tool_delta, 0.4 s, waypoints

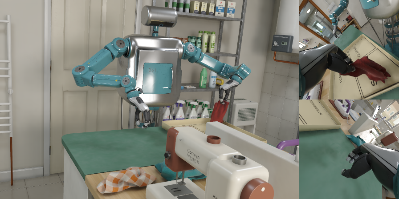R -6 460 1508, 0 100 0, 67 0 -74, 36, tips 15 22 124, 21 72 126, 4 72 126. L 459 379 1813, -7 100 -4, 86 8 51, 1, tips 14 -35 126, 21 -51 126, 3 -52 126. Base. Camera 1417, 2 21 98, 100 -7 0

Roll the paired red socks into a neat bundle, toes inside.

R500500500500500500499t500500500i500501500m500500500 L496481529495500501499t505461481i498524488m503512493 B500500500
